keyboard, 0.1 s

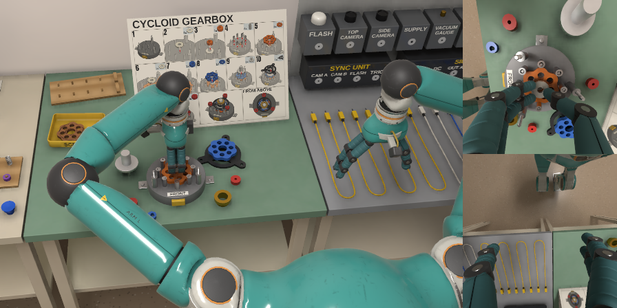R 333 875 817, 0 100 0, -99 0 -13, 126, tips 0 -75 146, 12 74 147, -12 74 147. L -96 1006 933, -1 100 1, -13 -1 99, 11, tips 0 14 145, 12 -14 147, -12 -14 146. Base. Camera 1081, 3 72 69, 100 -4 0

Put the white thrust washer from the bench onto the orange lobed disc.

L> f2 s1 x11
